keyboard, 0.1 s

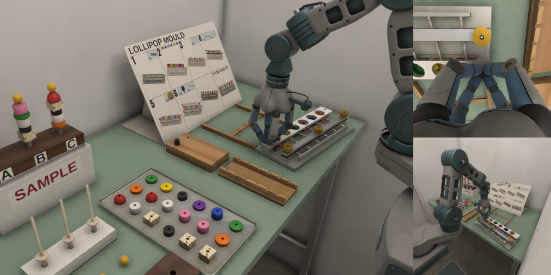R 199 527 883, 0 100 0, -100 0 1, 10, tips 0 -13 157, 15 0 157, 0 16 157, -14 0 157. Base. Camera 1434, 2 52 85, 100 -4 0

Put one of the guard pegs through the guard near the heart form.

> x10
